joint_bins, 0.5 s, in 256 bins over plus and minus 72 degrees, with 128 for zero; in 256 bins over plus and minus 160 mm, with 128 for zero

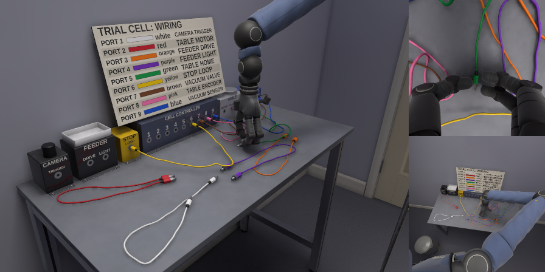R joints 91 67 -121 117 -63 -13 6, 562 -457 21, 0 -1 -100, -65 76 -1, 15, tips 0 -20 159, 15 18 160, -15 18 160. Torso joints 788. Camera 330 552 505, 33 -85 -41, -93 -36 0

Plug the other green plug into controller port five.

127 127 125 126 132 127 127 27 128 128 128 128 128 128 128 128 128 128
